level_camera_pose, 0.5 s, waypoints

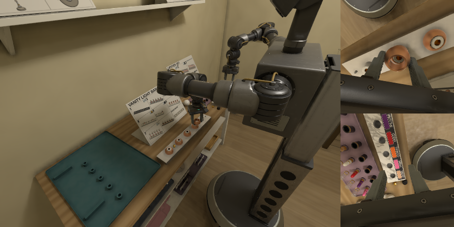R 429 541 1137, 0 100 0, 79 0 -61, 45. L 129 639 781, 0 100 0, -98 0 -20, 48. Base. Camera 722, -4 59 81, 100 7 0
R607635534500600500579500439045 L532660445500600500402500480048 B500500500

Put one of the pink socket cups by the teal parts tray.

L515660419500600500402500479044
